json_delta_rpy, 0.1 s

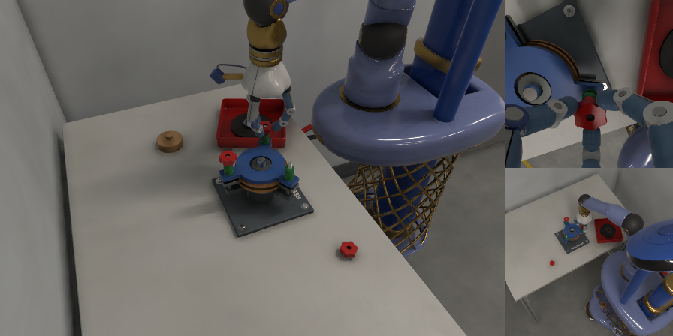R 423 150 144, 0 0 -100, -79 -61 0, 26, tips 0 -20 145, 21 5 146, -16 12 146. Camera 673 758 647, -25 -68 -69, -94 35 -1

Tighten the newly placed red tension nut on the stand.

{"arm": {"grip": 0.08}}
